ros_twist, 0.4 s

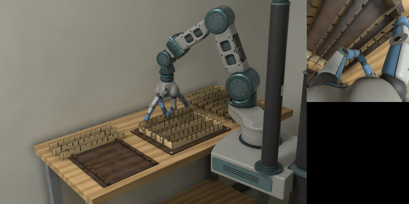R 529 -13 54, 4 -1 -100, 99 -16 4, 0, tips 0 -6 156, 117 0 144, 0 10 156, -116 0 145. Base. Camera -581 1227 776, 64 -67 -37, -73 -68 -4

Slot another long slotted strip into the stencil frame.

twist: {linear: {x: 0.000, y: 0.000, z: -0.026}, angular: {x: 0.00, y: 0.00, z: 0.00}}
gripper: {position: 0.000}
thumb: {thumb_x: 0.000, thumb_y: 0.000, thumb_z: 0.000}
index: {index_x: 0.000, index_y: 0.000, index_z: 0.000}
middle: {middle_x: 0.000, middle_y: 0.000, middle_z: 0.000}
ring: {ring_x: 0.000, ring_y: 0.000, ring_z: 0.000}
cmd_vel: {linear: {x: 0.000, y: 0.000}, angular: {z: 0.000}}
